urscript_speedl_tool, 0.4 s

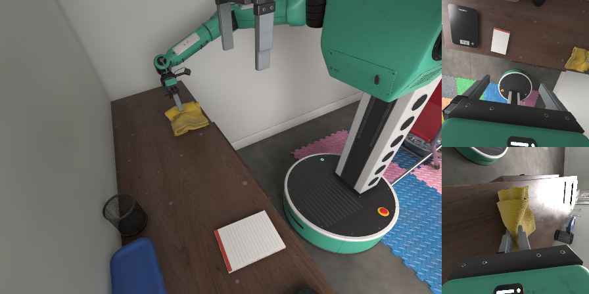R -239 485 781, 29 71 -65, 28 -71 -65, 13. L 22 128 368, 0 100 -2, -41 2 91, 110. Camera 1342, -8 68 73, 99 12 0

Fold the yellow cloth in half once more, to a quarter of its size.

speedl(in_tool([-0.004, -0.091, 0.007, 0.17, 0.00, 0.00]), a=5) # right
rq_move(236) # right
speedl(in_tool([0.000, 0.000, 0.000, 0.00, 0.00, 0.00]), a=5) # left
rq_move(0) # left
